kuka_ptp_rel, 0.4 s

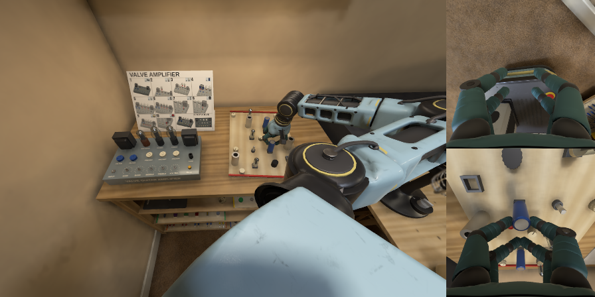R joints 78 124 -98 121 77 -64 -39, 259 -556 901, 13 -16 -98, 76 65 0, 21, tips 19 -18 130, 19 20 131, -19 5 126, -19 -6 126. L joints -1 30 -88 41 -151 13 50, 50 316 418, -10 0 -99, 98 -17 -10, 40, tips 19 28 131, 19 -28 131, -19 -28 131, -19 27 131. Torso joints 703. Base. Head -47 50. Camera 103 -58 1399, 44 -47 -77, -73 -68 0

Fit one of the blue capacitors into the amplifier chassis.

R: PTP_REL {A1 1.71, A2 2.11, A3 7.46, A4 1.33, A5 4.67, A6 -7.79, A7 -2.26}
R: GRIP(6.9)
L: PTP_REL {A1 -0.04, A2 0.14, A3 0.13, A4 0.28, A5 -0.19, A6 0.17, A7 0.10}
L: GRIP(40.1)
